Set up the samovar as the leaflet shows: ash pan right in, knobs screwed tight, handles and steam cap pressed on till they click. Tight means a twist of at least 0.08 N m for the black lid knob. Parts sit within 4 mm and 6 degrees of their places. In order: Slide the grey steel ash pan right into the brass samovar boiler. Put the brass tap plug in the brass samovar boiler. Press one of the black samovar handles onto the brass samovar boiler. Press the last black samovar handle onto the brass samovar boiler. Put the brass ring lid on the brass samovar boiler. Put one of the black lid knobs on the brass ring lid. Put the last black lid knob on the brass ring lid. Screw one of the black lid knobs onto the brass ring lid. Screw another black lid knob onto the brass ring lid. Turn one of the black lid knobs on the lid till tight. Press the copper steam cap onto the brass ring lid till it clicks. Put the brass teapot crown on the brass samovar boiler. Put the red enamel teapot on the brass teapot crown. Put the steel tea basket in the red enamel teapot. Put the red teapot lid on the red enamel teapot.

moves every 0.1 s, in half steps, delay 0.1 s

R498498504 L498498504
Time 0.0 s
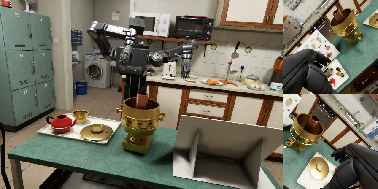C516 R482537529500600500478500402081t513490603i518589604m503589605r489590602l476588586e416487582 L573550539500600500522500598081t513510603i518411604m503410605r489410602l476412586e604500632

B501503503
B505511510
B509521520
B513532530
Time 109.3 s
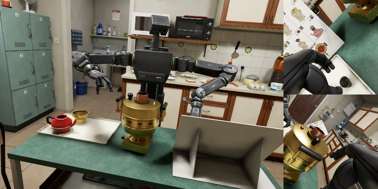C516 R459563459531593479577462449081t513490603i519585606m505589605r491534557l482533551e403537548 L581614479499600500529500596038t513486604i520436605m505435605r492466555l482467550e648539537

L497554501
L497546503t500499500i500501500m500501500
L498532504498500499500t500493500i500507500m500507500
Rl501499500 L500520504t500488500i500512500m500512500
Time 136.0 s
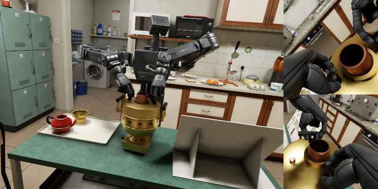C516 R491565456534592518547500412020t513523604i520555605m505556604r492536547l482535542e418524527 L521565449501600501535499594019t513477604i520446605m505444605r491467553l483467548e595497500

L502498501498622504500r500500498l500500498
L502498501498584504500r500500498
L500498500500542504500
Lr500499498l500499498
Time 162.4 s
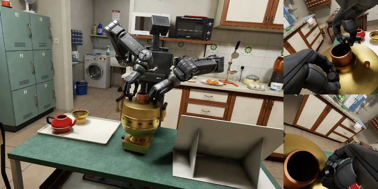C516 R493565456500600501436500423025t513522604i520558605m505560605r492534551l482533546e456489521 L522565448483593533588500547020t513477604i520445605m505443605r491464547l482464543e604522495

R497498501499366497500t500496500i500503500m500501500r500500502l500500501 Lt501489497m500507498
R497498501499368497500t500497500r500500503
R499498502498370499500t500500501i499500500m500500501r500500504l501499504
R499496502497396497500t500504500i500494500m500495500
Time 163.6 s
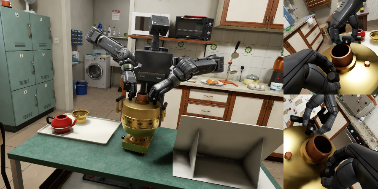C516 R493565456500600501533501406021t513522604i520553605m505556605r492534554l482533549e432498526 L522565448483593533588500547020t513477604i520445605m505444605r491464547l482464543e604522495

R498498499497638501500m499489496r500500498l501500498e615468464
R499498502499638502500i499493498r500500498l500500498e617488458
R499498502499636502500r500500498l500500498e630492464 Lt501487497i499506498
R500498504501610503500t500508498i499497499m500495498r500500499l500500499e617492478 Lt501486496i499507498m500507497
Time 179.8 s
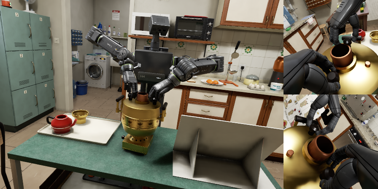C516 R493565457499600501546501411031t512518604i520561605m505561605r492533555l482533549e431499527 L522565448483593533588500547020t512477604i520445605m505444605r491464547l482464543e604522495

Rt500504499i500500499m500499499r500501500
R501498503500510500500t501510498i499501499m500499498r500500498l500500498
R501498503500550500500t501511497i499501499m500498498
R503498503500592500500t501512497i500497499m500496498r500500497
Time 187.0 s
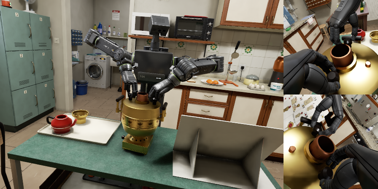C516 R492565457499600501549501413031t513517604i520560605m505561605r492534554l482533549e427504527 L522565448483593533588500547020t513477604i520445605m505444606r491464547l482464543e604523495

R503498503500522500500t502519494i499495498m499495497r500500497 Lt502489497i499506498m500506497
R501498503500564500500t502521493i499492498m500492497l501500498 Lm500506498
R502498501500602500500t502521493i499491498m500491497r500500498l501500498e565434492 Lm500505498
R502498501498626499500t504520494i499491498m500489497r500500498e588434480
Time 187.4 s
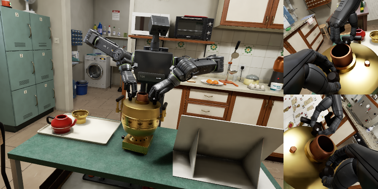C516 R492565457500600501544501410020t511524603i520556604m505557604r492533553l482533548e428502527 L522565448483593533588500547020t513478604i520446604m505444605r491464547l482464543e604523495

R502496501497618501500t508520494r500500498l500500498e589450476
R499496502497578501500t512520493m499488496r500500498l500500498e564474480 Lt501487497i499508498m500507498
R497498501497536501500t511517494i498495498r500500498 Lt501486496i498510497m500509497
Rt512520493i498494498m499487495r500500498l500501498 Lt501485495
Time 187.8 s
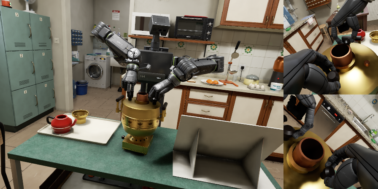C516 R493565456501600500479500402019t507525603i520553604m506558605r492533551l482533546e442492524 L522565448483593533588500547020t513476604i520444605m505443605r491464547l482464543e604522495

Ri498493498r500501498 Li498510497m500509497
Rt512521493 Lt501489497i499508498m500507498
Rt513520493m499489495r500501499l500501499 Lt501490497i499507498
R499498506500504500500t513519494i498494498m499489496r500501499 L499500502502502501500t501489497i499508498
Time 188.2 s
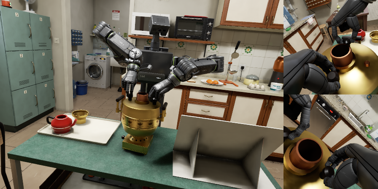C516 R493565456501600500475500403019t508524603i520554604m505557605r492534548l482534544e443492524 L522565448483593533588500547020t513477604i520445605m505443605r491464547l482464543e604522495

R499498508500506500500 L499500502502504501500
Rt513518494m500490496r500501499 L499500502500504500500t501490498i499507498
Rt513517494 Lt501488497i499508498
Rm500491496r499501499 Lt501486496m500508497
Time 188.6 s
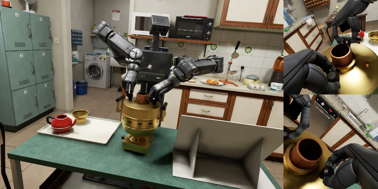C516 R492565457501600500474500404019t510524604i520555605m505557605r492535547l482535543e443492524 L522565448483593534589500545020t513477604i520445605m505444605r491464547l482464543e603523494

Rt511516494 Lt502484495i498509497m500509497
Rt501513496 Li498510497
Rt496508498i499495499
Rt497503500i500498500m500496499
Rt500499500i500501500m500501500
R498498504t500499500i500502500
Rt500498500i500502500m500502500
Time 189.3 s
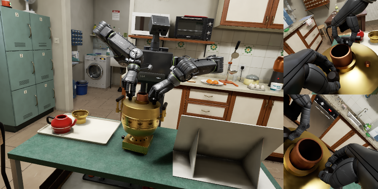C516 R493565457501600500473500404016t523527603i520554604m505557604r491536547l482535543e443492524 L522565448483593533589500545020t513476604i520445605m505444605r491464547l482464543e603523494

Rt499498500i500502500m500502500
Rt499496500i500504500m500504500
Rt494491501i500507500m500505500r500499503l500500502
Rt492491502m500503501l500499503
Ri500504501m500502501r500499506l501498505
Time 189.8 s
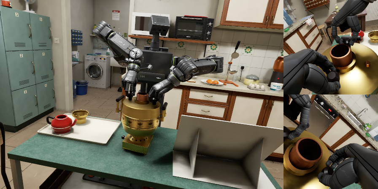C516 R492564457500600500473500404023t523524603i520558604m505560604r491536547l482535543e443491524 L522565448483593533589500545020t513477604i520445605m505444605r491464547l482464543e603523494

Rt495497501r500500504
R499498502500474500500t497499500r500500502l500500503
R497498503500440500500t498499500r500500502l500500501
R494498504500414500500l500500502e432530520 Lt501485495
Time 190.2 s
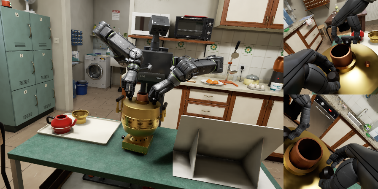C516 R492564457500600500476500403035t514516605i520563605m505563605r491535553l482533548e442492524 L522565448483593533589500545020t513477604i520445605m505444605r491464547l482464543e603523494

R494498504500406500500t499502500i500498500m500499500r500499503e435538519
R497498501498426499500t499507500i500493500m500493500e453532512 Lt500485496i499509497m500508497
R500498500498456499500t500506500m500494500 Lt500489497i499506498m500505498
Rt501508498i500496499m500496499r500500499l500500499
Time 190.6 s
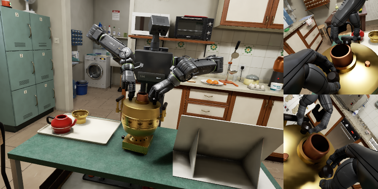C516 R492565457500600500527500404031t513518605i520561606m505561605r491534555l482533550e432497528 L522565448483593533589500545020t512477604i520446605m505444605r491464547l482464543e603523494

R501500503500498500500t500502500i500499500m500497500r501500500l501500500
Rt500502500i500498500m500499500
Rt501510498i499493499m500495499r500500499l500500499
Rt502519494i499488497m500491496r500500497l500500498
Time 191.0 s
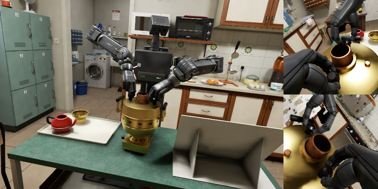C516 R492564457500600500533500406023t513522605i520558606m505557605r492533555l483533550e430498528 L522565448483593533589500545020t512477604i520445605m505444605r491464547l482464543e603523494

Rt502523492i498487496m500489496
Rm500490496r500500497l500500498
Rt503523492i498486496m499489496l500500498
Rr500500498
R501498503500502500500r500500498l500500498
R501498503500532500500
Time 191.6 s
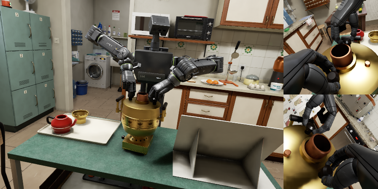C516 R492565457500600500533500406020t512524604i520556606m505555605r492533551l482533547e430498528 L522565448483593533589500545020t512478604i520445605m505444605r491464547l482464543e603523494

R503498503500576500500r500500498l500501498
R501498503500612500500e583458476
R501498503498626499500e602462469
R499498502497600501500t510522492r500501499l500501499
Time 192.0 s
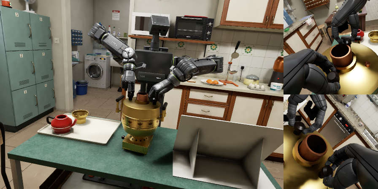C516 R492565457500600501507501400018t509524604i520555606m504555605r492533549l482533545e437494526 L522565448483593533589500545020t512478604i520445605m505444605r491464547l482464543e603523494

R499498502499558502500 Lt501487497i499507498m500506498
R501496503499522502500t515521493l500501499 Lt501486497i499508498m500507498
Lt501489498i499507499m500506499
Rt516520493i497489496m500493497r499501499 Li499506498
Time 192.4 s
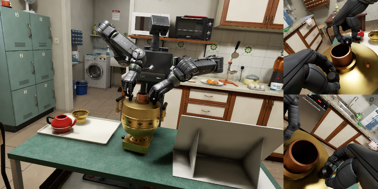C516 R492565457501600500455500411016t505526603i521555605m504553604r492534548l482535543e447490523 L522565448483593533589500545020t512477604i520445605m505444605r491464547l482464543e603523494

Rt516518494m500494498 Lt501487496i499507498m500506498
R503498499500498500500t516518494m500495498 L500500504500498500500t502484495i499508497m500508497
R502498496500496500500t516517494r500501499 L499498506500494500500t502483495i499509497
R502498496500496500500
hold
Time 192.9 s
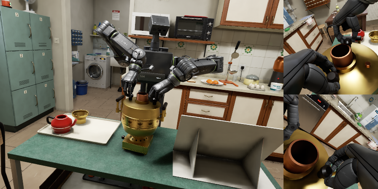C516 R491565457500600500456500410016t506525604i520555605m504552604r491535547l482535543e447490523 L522565448483593533589500546020t512477604i520446605m505444605r491464547l482464543e604523495

Lt503483495
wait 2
R504500502500498500500t510512497i499493498m500497499 L499500506500498500500t502489497i499505498m500505498
R504500502500496500500t502503500i500498500m500499500 L498500505500496500500t500497500i500501500m500501500
Rt500499500i500501500m500501500 Lt500501500i500499500m500499500
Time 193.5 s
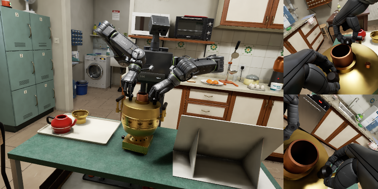C516 R491565457500600500457500410017t507524604i520555605m504552604r491536547l482535543e447491523 L522565448483593533588500548020t511477604i520446605m505444605r491464547l482464543e604522495

Rt500499500i500502500m500502500 Lt500501500i500499500m500499500
Rt501498500i500502500m500502500 Lt501502500i500498500m500498500
R501498503t501498500i500502500m500502500 Lt501502500i500497500m500498500
R501494503t503493500i500506500m500507500r500500501l500500501 L502496501t501506500i500493501m500493500r500500501l500500501
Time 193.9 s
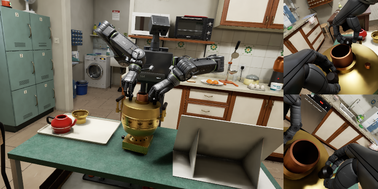C516 R492565457500600500459500409022t506522604i520557605m504555605r491536547l482535543e447491523 L522565448482593533587499549025t511480604i520444605m505441605r491464547l482464543e604522495

R499488502t504492500i500506500m501510500r500497503l500499503 L504490500i500493501m500495500r500501504l500502504
R499474502t504494501r500498505l500499502 L507476494t501504500r500501503l500501503
R499456502m501504501r500499503l500498504 L509462491r500501505l501502504e491484500
R498432504497496501500t502500501r500500502l500500503 L514440484i500499500r500501504l501501503e488474501
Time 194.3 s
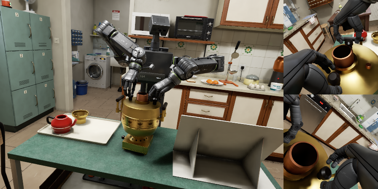C516 R492562457500600500459500409037t511514604i520563606m505564605r492533551l482534545e447490523 L522563447482593533587500549036t512485604i520437606m505436605r492465550l482466546e604522495

R492420507496492500500t502501500r500500502 L526428481498498499500t500501500i500498500m500499500r500501504e492470503
R471440524490474502500m500499500l500500501 L559450487496494498500t500507500i500492500m500493500r500500502e525480513
R448478542485458504500r500500502l500500501 L593490498494490495500t500512500i500487500m500487500l500500501e561496530
R434510554478444505500r500500502e377530563 L616524510490486493500t500517500i500484500m500484500r500500501l500500501e590508545
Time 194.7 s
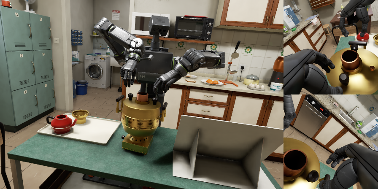C516 R489551459499600496467496406037t513515605i520564606m505564605r492534553l481534548e443486529 L529553444482593531586500551044t512489605i520432606m505432606r492466555l482467549e605517496

R434524554476438505500r500500502l501499502e365560567 L621542519486484492500t500518499i500483499m500483500e596514554
R437530553476438500500r500500502e362590569 L618548520487482490500t500514498i500487498m500486499e592516559
R438532551477438498500e369604582 L616550519487482490500e582518561
R436534550476438496500e381618596 L617550517486482487500
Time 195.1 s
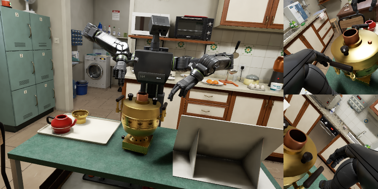C516 R478555467501598482504482402037t513515605i520564606m505564605r492533555l482533550e420494541 L550561446484596522580500559081t512508604i520412605m505412605r492466555l482467550e622519505

R434536549476438494500e398624606 L617550517486480487500m500499500
R438536547479444493500e422614605 L617550517487480485500
R442534542484452493500e446594596 L616552515487478485500
R456528531487464494500e468566571 L612552513485478485500
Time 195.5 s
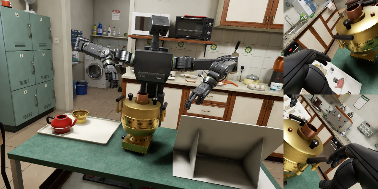C516 R467561475513595471537468413037t513515605i520564606m505564605r492533556l482533550e401515559 L571570448489599512573500569081t512510603i520411604m505410605r492466555l482467550e635522517

R471518520491476496500 L608550513485478485500
R484508511 L607552515486478483500
L609554516488478482500
L613554516488478482500
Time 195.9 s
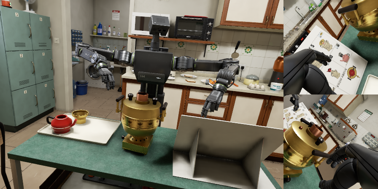C516 R462564478519593468548462421037t513515605i520564606m505564605r492533556l482533550e397524569 L591579450497600502562500578081t512510603i520411604m505410605r492466555l482467550e644527529

L613550516488478482500
L612550515488478482500
L609550516490478483500
L610554519491478481500
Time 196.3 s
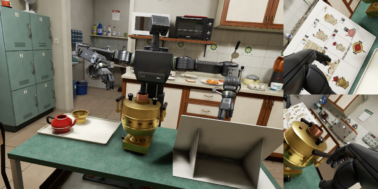C516 R462564478519593468548463421037t513515605i520564606m505564605r492533556l482533550e397524570 L611589452508600495551500586081t512510603i520411604m505410605r492466555l482467550e649532540

L612556519491478481500
L614556520493480482500
L614554518492482483500
L613554516494482484500
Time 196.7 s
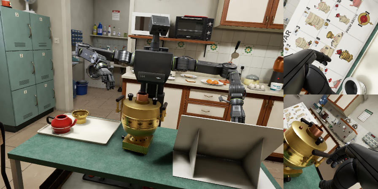C516 R462564478519593468548463421037t513515605i520564606m505564605r492533556l482533550e397524569 L631599455519598492540500592081t512510603i520411604m505410605r492466555l482467550e651536548

L607556515494484484500
L590562510497486488500
L572566506498490490500
L547556503498494495500
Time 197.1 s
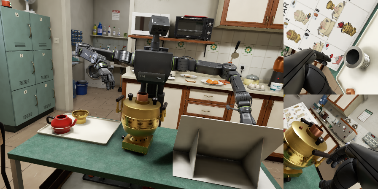C516 R462564478519593468548463421037t513515605i520564606m505564605r492533556l482533550e397524569 L650609457528596492531499595081t512510603i520411604m505410605r492466555l482467550e652537550

L527540503
L510520502
hold
hold
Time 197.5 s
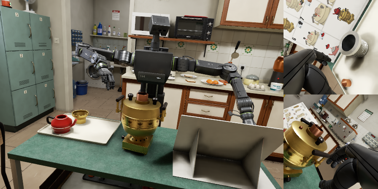C516 R462564478519593468548463421037t513515605i520564606m505564605r492533556l482533550e397524569 L655616457529595491529500596081t512510603i520411604m505410605r492466555l482467550e651537547

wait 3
R499500502 L497500501
hold
hold
L497498501
R498500504
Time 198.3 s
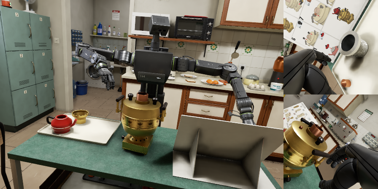C516 R462564478519593468548463421037t513515605i520564606m505564605r492533556l482533550e397524569 L655617457529595491529500596081t512510603i520411604m505410605r492466555l482467550e651537547

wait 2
Li499500500m500504500
Li496500500m499524497
Li494500500m499545481
Li494500500m500545466
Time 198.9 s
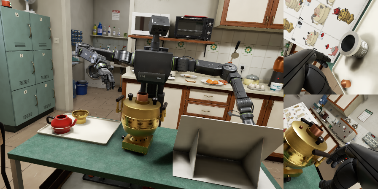C516 R462564478519593468548463421037t513515605i520564606m505564605r492533556l482533550e397524570 L654617457529595491529500596080t512510603i518411604m504426604r492466555l482467550e651537547

Lm501527462
Lm501510475
hold
hold
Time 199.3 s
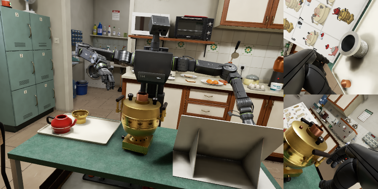C516 R462564478519593468548463421037t513515605i520564606m505564605r492533556l482533550e397524570 L654617457529595491529500596061t512510603i513411604m505463564r492466555l482467550e651537547

hold
L502504501t500489502i499505502
L504512502t500483502i499510502
L506516501t500484501i500511501
L506518501t500488500i500512500
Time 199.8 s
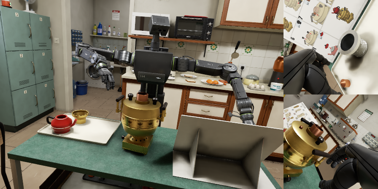C516 R462564478519593468548463421037t513515605i520564606m505564605r492533556l482533550e397524570 L655617457529595491529500596049t512502604i512416605m505464563r492466555l482467550e651537546

L507520499t500489500i500510500
L506524501i500511500
L509530500t500494500i500511500
L512532499i500504500
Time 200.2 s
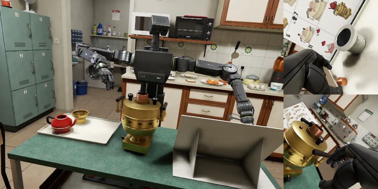C516 R462564478519593468548463421037t513515605i520564606m505564605r492533556l482533550e397524570 L656622456529595491529500596026t512486605i512432606m505464563r492466555l482467550e650538544

L512534497t500498500i500504500
L511530496498500499500t501497499i501505499
L507524499t500499500i500503500
L506514501t500495500i500506500e495512491
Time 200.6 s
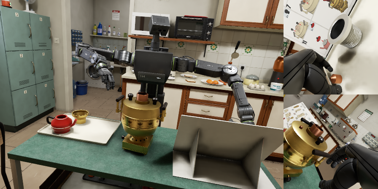C516 R462564478519593468548463421037t513515605i520564606m505564605r492533556l482533550e397524570 L658628456529595491529500596019t513483604i513438605m505464562r492466555l482467550e649539539

Lt500490500i500510500
Lt500489500i500512500
Lt500497499i500504499
Lt501491497i502510496m500500498r500500498l500500499
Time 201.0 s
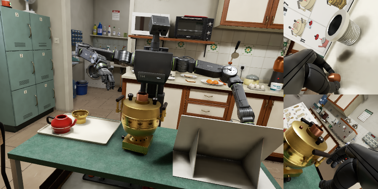C516 R462564478519593468548463421037t513515605i520564606m505564605r492533556l482533550e397524570 L659630455530595491529500596007t513475605i513447606m505464562r492466555l482467550e648541538

Lt502483494i503517493m500500497l500500498
L497496501t502480493i503518493r500500497
L497482503t502484495i502514495m500500497l501500498
L497464503t501491497i501507498m500500497r500500498l501499498
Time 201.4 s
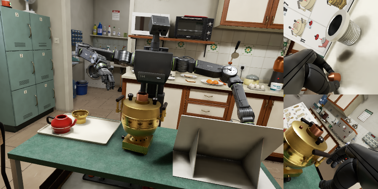C516 R462564478519593468548463421037t513515605i520564606m505564605r492533556l482533550e397524570 L659629455530595491529500596005t513474604i514449604m505464560r492466553l482467548e648541538

L498452505t501493498i500505498r500500498
L499450506m500500497r500500498l500500498
L499466506r500500498l500500498
Lm500500497r500500498
